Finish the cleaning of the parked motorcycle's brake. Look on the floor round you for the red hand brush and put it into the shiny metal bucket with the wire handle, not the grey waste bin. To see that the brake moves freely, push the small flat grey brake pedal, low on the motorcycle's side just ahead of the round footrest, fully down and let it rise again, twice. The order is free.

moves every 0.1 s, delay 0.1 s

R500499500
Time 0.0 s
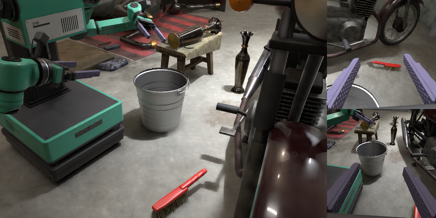C532 R443587445547533582585507448080e348571422 L492605561547530417425463445080e398600586

L505499496501499500500
L513497488504498500500
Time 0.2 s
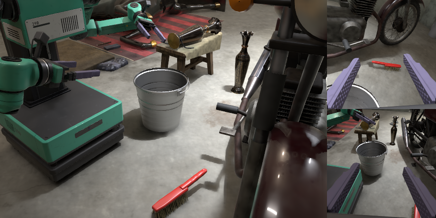C532 R444587445547533582585507448080e348571422 L493605561547530417425463444080e398600586

L523496479507497500500
L532495472509495500460
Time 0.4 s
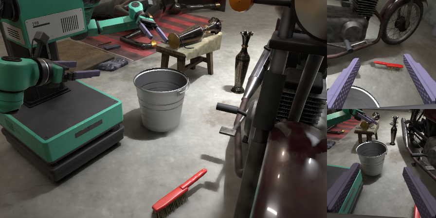C532 R444587445547533582585507448080e348571422 L496604557548533419426465442080e399600586

L537494467510494501460
L539493466511494501460
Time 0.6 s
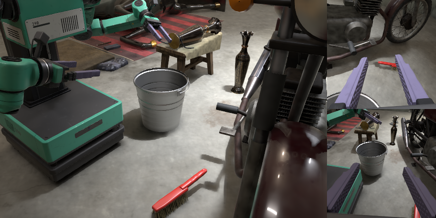C532 R444587445547533582585507448080e348571422 L504603551551539423429469437040e403601588

L540492465511495501460
L539492465510495501500e555497515
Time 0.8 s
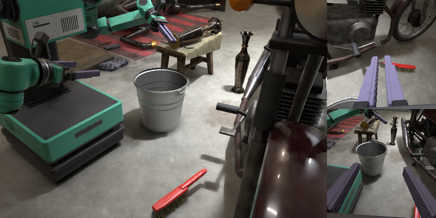C532 R444587445547533582585507448080e348571422 L512602543553546429431474432000e411601593

L538493465510494502500e560493511
L537492464511494502500e566486507
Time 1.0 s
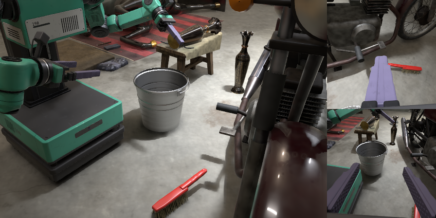C532 R444587445547533582585507448080e348571422 L521601535555551434434478428000e423600596

L535490462511495502500
L533490460510495503500
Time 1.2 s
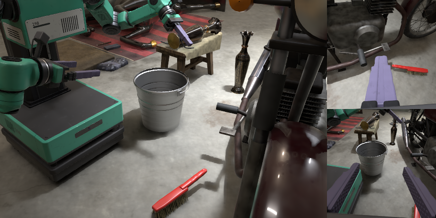C532 R444587445547533582585507448080e348571422 L529599527556558440437483424000e437598598

L529490462509495503500
L523490466509496503500
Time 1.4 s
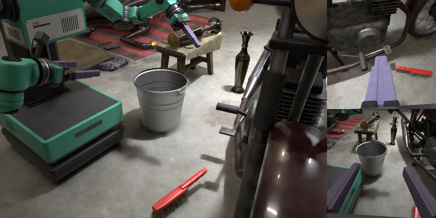C532 R444587445547533582585507448080e348571422 L535598518556563447440487421000e452592597

L519490468508496503500e546469478
L517490470507496503500e537484467
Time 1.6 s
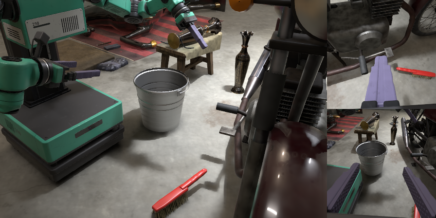C532 R444587445547533582585507448080e348571422 L540596511556568453442491419000e465584594

L515490469506497503500e530496456
L514489466506497504500e527498449
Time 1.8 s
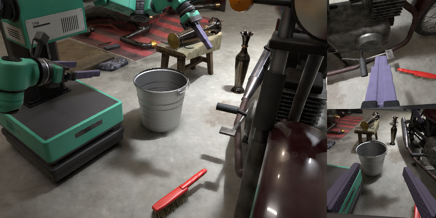C532 R444587445547533582585507448080e348571422 L544594505555572458445494417000e473580588

L513487460507497505500e525494441
L511486457507498505500e521488438
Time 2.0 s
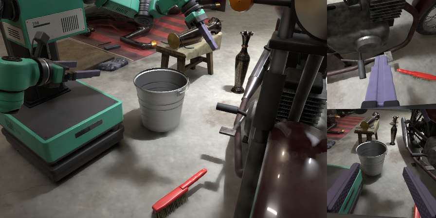C532 R444587445547533582585507448080e348571422 L547592497553576463447496415000e479579577

L507487462506498504500
R499499501 L504490473505498502500
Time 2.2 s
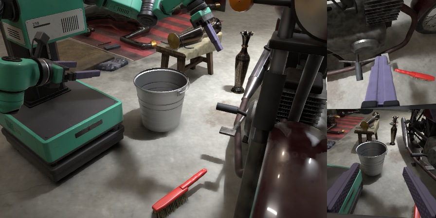C532 R444587445547533582585507448080e348571422 L549589488550580467448498414000e483577564

L501494486
hold
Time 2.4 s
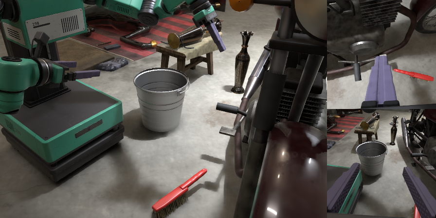C532 R444587445547533582585507448080e348571422 L550588483550582471449500414000e485573555

hold
L500499500
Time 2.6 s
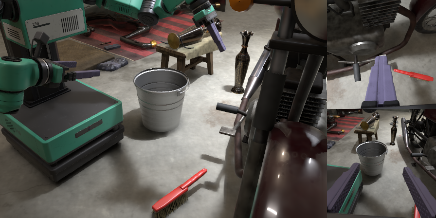C532 R444587445547533582585507448080e348571422 L550588483550582471450500414000e485573554

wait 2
R499502500 L499502500
R499507500e501508500 L499507500e500507499
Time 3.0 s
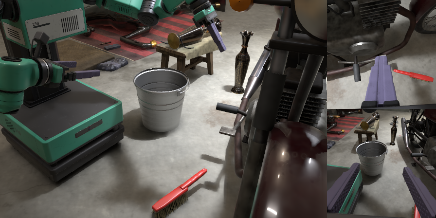C532 R444587445547533582585507448080e348571422 L550588483550582471450500414000e485573554

R500512501e501514500 L500512501e500513498
R500516501e501518500 L500516501e500518498
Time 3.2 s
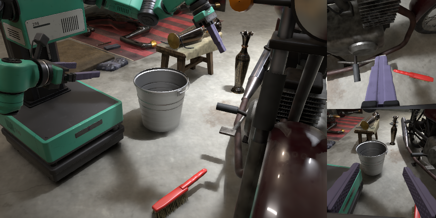C532 R443588445547533582585507448080e347572422 L550589483550581471449500414000e485574554

R500519500e501520500 L499519500e500520499
R499524500e501522500 L499523500e500522500
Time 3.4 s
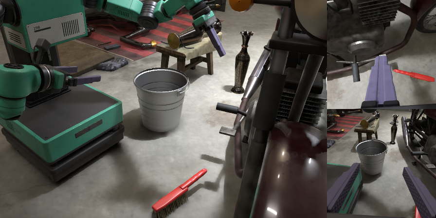C532 R444592445547533582585507448080e348576422 L550593483550582471450500414000e485578554

R500525501e501523500 L500525500e500523500
R500523501e501523500 L500524501e500523500
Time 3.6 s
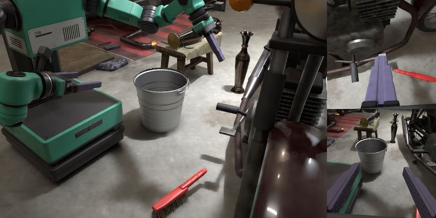C532 R443597445547533582585507448080e348580422 L550598483550581471449500414000e485583554

R499522500e501523500 L499522501e500523500
R499521500e501523500 L499521501e500522499
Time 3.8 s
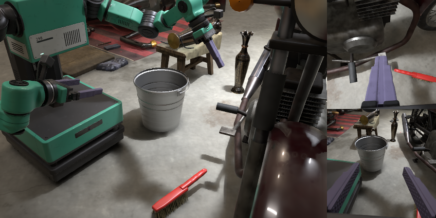C532 R444602445547533582585507448080e348585422 L550604483550582471450500414000e485588554

R500521500e501522500 L500521500e500521499
R500520501e501521500 L500519500e500520499
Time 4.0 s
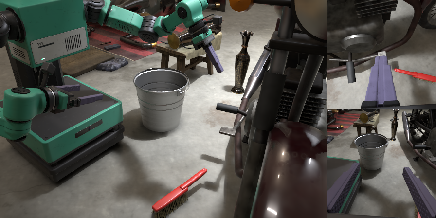C532 R443607445547533582585507448080e348590422 L550608483550581471450500414000e485593554

R499520501e501521500 L499519500e500520499
R499519501e501521500 L499519501e500520499
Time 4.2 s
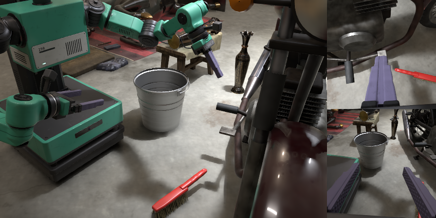C532 R444612445547533582585507448080e348595422 L550613483550582471450500414000e485597554

R500519500e501520500 L500519501e500520499
R500518500e501520500 L500518501e500519499
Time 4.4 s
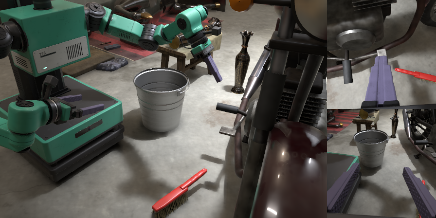C532 R443616445547533582585507448080e348599422 L550617483550582471450500414000e485601554

R500518500e501519500 L499518500e500519499
R499518500e500519500 L499518500e500519499
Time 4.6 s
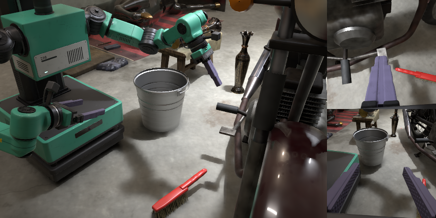C532 R444620445547533582585507448080e348603422 L550621483550582471450500414000e485606554

R499518500e500519500 L500518500e500519499
R500519501e501520500 L500518500e500519499
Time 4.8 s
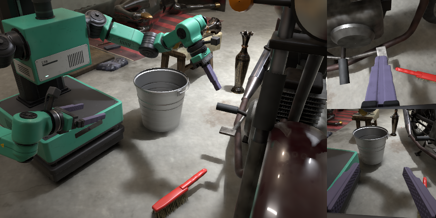C532 R443624445547533582585507448080e348607422 L550625483550582471450500414000e485610554

R500518501e501520500 L500518500e500519499
R500518500e501520500 L499518500e500519500
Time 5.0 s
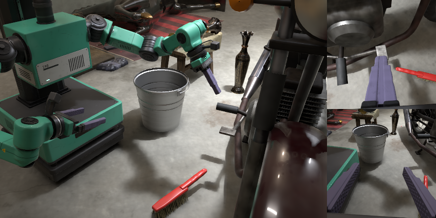C532 R443629445547533582585507448080e348611422 L550630483550582471450500414000e485614554

R499518500e500519500 L499518501e500519500
R500518500e500519500 L500518501e500519499
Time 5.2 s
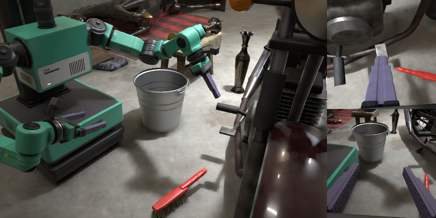C532 R443633445547533582585507448080e348616422 L550634483550582471449500414000e485618554

R500518500e501519500 L500518501e500519499
R500518501e501519500 L500517500e500518499
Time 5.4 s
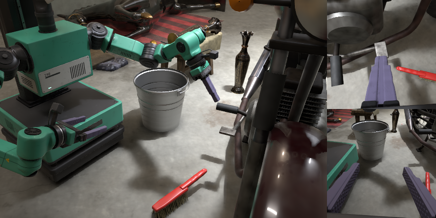C532 R443637445547533582585507448080e348620422 L550638483550582471450500414000e485622554

R499518501e500519500 L500517500e500518499
R499517500e500519500 L500517500e501518499
